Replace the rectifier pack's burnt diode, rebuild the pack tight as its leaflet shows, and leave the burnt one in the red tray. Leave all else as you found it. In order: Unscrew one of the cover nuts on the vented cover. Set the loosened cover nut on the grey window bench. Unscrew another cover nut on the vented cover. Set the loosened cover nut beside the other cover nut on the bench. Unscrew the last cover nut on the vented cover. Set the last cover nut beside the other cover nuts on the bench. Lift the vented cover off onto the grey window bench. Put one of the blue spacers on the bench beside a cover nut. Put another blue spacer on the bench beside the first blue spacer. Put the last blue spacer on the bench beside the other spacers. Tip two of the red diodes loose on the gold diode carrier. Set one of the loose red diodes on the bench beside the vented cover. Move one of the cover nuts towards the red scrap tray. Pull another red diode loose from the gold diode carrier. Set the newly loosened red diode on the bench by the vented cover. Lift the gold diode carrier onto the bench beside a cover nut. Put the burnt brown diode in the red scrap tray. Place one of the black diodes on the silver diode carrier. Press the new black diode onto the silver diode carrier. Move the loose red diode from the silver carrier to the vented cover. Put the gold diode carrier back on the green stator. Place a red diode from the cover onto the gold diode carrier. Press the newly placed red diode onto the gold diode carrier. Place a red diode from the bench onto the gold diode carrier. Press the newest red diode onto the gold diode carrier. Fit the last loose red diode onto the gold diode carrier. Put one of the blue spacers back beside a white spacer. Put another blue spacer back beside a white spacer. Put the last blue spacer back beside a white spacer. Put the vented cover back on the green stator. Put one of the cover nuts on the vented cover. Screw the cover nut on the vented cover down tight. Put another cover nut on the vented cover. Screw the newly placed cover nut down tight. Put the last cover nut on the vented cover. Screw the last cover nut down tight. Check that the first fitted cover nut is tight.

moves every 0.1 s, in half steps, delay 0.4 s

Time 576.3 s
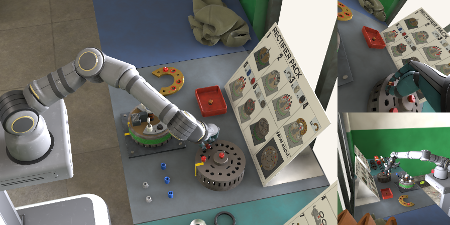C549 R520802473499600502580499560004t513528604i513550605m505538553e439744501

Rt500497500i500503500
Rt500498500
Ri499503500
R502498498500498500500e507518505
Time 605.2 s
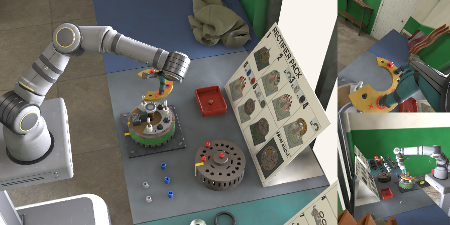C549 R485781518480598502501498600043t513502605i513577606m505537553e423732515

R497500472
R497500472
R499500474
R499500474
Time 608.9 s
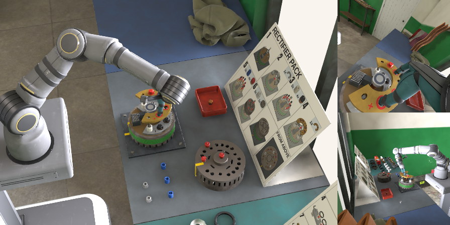C549 R484786501479598502501498600043t513502605i513577606m505537553e427731508

R500500498
hold
hold
hold
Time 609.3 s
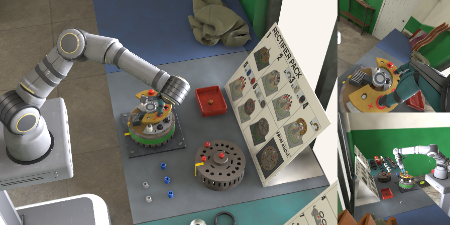C549 R484786501479598502501498600043t513502605i513577606m505537553e427732509

R500500500
R500502500t500516500
R500506500
R500508498
R500508498
R500508500
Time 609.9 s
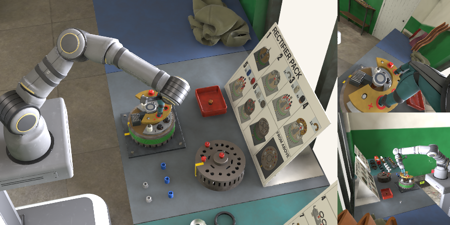C549 R484787501479598502501498600043t513502605i513577606m505537553e427732509

R500508500
R500510500
R500510500
R500508500500500498500
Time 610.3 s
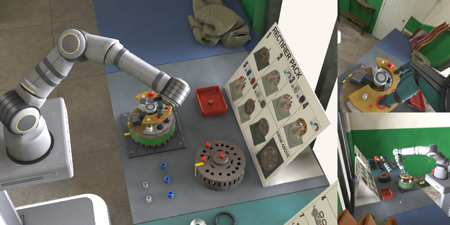C549 R484788501479598502501498600043t513501605i513577606m505537553e428732509

R500508500
R500506500
R500506498500500498500
R500504498500500496500
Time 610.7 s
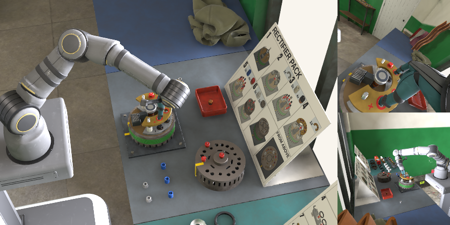C549 R484790501479598502501498600043t513501605i513577606m505537553e428733509

R500504498499500492500
R498506498499500488500
R498506498499500486500
R498508498498500482500
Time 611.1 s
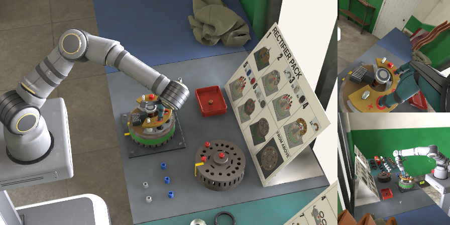C549 R484791501480598502501498600043t513501605i513577606m505537553e427733510

R498508498498500482500
R498508498499500486500
R500506498499500492500
hold
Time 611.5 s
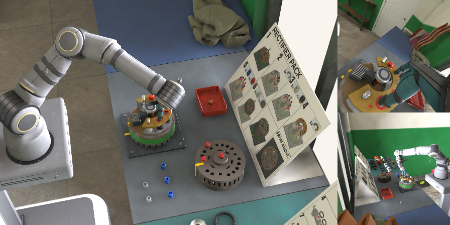C549 R484792501487599502501499600043t513501605i513577606m505537552e425731511

hold
hold
R500502500498500498500
R500504500498500496500
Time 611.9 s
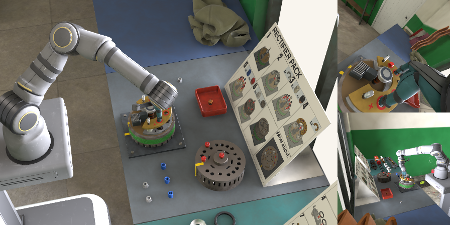C549 R484792501497600501501499600043t513501605i513577606m505537552e422729512

R500504500499500494500
R500504500499500492500
R500504500499500492500
R500504500499500490500
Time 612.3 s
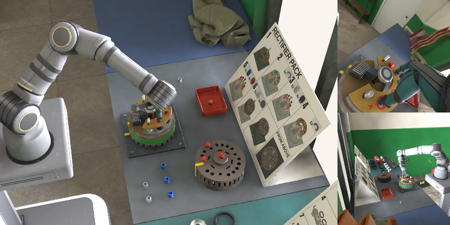C549 R484793501498600501501499600043t513501605i513577606m505537552e422729513

R500504498499500490500
R500502498499500490500
R498502498499500492500
R498502500501500492500
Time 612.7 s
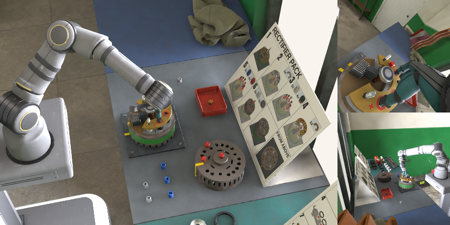C549 R484793501503600500501500600043t513501605i513577606m505537552e420728513

R498502498501500492500
R500502500499500492500
R500502500
R500502500500500496500
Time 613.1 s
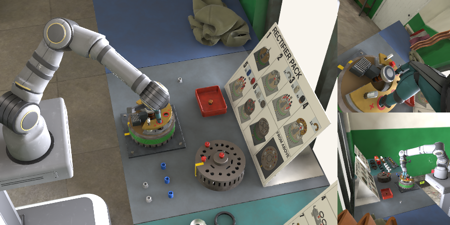C549 R484794501509600500501500600043t513501605i513577606m505537552e418727514

hold
hold
hold
Rt500508500i500492500
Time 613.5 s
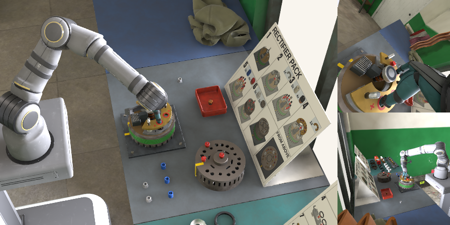C549 R484795501514599500501500600043t513501605i513577606m505537552e416726515

R500498498t500501500i500500501
Rt500499500i500501500
Rt500499500i500501500
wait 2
R502496498508500501500
R502492496516498502500
R501488494525496506500
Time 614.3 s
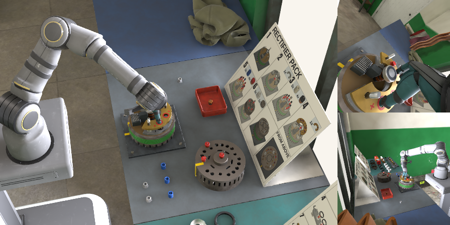C549 R484794501514599500501500600046t513499605i513579606m505537552e416726515

R501484492533496509500
R501484490537496512500
R503484490535496512500t500500501
R501486492525498512500
R502488496
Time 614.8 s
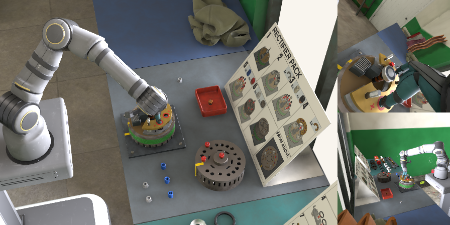C549 R484793501512599511500489599046t513499605i513579606m505537552e420725510

R502490498504500504500
R502492498
R500492498500500502500
R500492498t500500499
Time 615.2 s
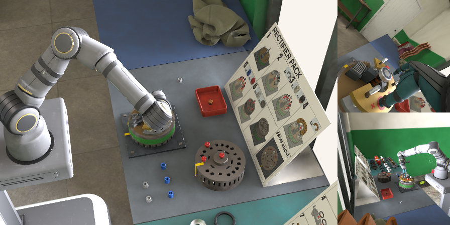C549 R484790500505595530499470596047t513499605i513579606m505537552e425727505

R500492498
R502492498
R502492498
hold
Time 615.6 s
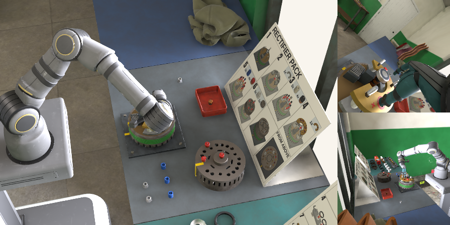C549 R484789500503595531500469595046t513500606i513579606m505537552e426727504

R500496500t500499500i500501500m500499504
Rt500499500m500498506
Rt500499500i500501500m500498506
Rt500499500i500501500m500500505
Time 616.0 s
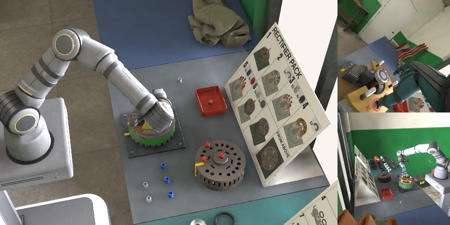C549 R484787500503595531500469595046t513500605i513579606m505537552e426727503

Rm500501504
Rt500499500i500501500m500501503
R504494500494506503500
R508486499488512505500t500498500i500502500
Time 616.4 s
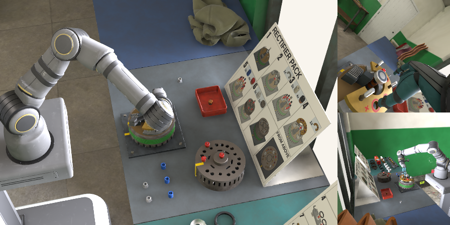C549 R484787500503595531500469595047t513498605i513580606m505535558e425726504

R512480499482520506500
R516476496479528508500t500498500i500502500
R520478496479534506500
R523484494481536506500t500498500i500501500
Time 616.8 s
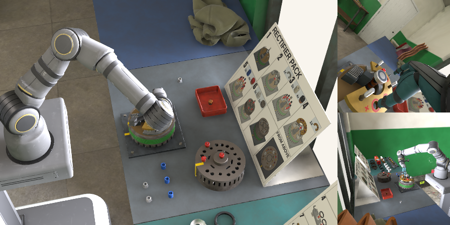C549 R484787500503595530501470595049t513497605i513581606m505536562e425726504

R525488493482538506500t500499500
R528490495484538506500t500499500
R530492495486540505500
R532494495486540505500i500501500
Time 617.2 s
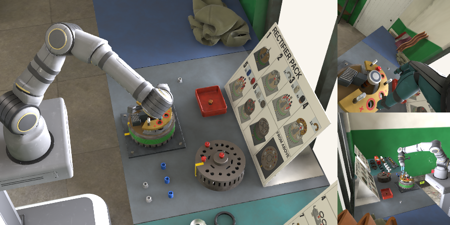C549 R487783499502598518518482597052t513495604i513584605m505536562e421724507

R531494493490542505500
R532494495492540503500
R527498493496534502500
R522500496498526500500
